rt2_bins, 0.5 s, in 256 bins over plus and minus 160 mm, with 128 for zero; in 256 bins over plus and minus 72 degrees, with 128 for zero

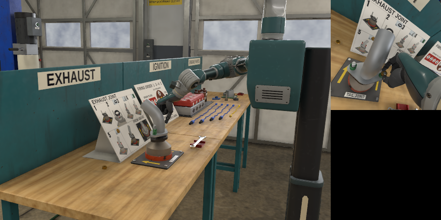R 497 -148 165, 3 10 -99, 98 -19 1, 1, tips 10 35 123, 21 59 125, 6 43 69, -9 40 62, -21 40 55. Base. Camera -4 1110 491, 36 -91 -20, -93 -37 2

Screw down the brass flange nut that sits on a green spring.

0 128 127 128 128 133 76 255 130 121 132 126 136 133 128 128 124 128 128 125 128 129 126 128 128 128
